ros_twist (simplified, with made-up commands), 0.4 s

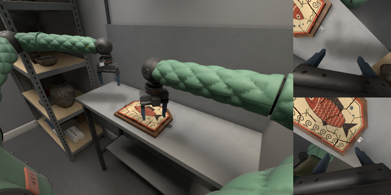R 580 -90 907, 1 0 -100, 75 -66 1, 79. L 645 280 940, 0 0 -100, -44 90 0, 100. Base. Camera 186 -370 1286, 67 54 -51, 62 -79 -2

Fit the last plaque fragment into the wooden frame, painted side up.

right_twist: {linear: {x: 0.039, y: 0.166, z: 0.249}, angular: {x: 0.00, y: 0.00, z: 0.00}}
right_gripper: {position: 0.100}
left_twist: {linear: {x: 0.000, y: 0.001, z: 0.000}, angular: {x: 0.00, y: 0.00, z: 0.00}}
left_gripper: {position: 0.100}
cmd_vel: {linear: {x: 0.000, y: 0.000}, angular: {z: 0.003}}
